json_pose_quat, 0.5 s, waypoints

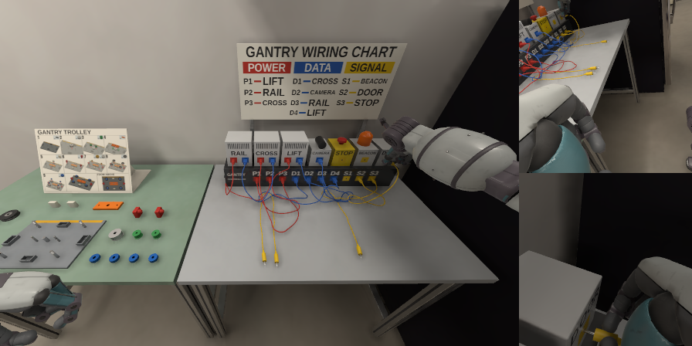R 881 -595 143, 35 0 -94, 5 -100 2, 0, tips 23 43 133, 27 70 137, 8 56 79. L 300 409 144, -22 -14 -97, -51 86 -1, 12, tips 24 -35 133, 26 -81 136, 9 -54 93. Base. Head 0 37. Camera 203 0 603, 80 0 -60, 0 -100 0
{"right": {"position": [0.881, -0.595, 0.143], "rotation": [0.004, 0.983, 0.027, 0.179], "gripper": 0.000, "thumb": [0.023, 0.043, 0.133], "index": [0.027, 0.070, 0.137], "middle": [0.008, 0.056, 0.079]}, "left": {"position": [0.300, 0.409, 0.144], "rotation": [0.126, 0.261, -0.956, 0.037], "gripper": 0.012, "thumb": [0.024, -0.035, 0.133], "index": [0.026, -0.081, 0.136], "middle": [0.009, -0.054, 0.093]}, "base": [0.000, 0.000, 0.000], "head": [0.000, 0.647]}

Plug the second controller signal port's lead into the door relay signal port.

{"right": {"position": [0.875, -0.596, 0.142], "rotation": [0.004, 0.983, 0.026, 0.179], "thumb": [0.029, 0.058, 0.125], "index": [0.031, 0.055, 0.128]}, "left": {"position": [0.301, 0.409, 0.144]}, "base": [0.000, 0.000, 0.001], "head": [-0.003, 0.647]}
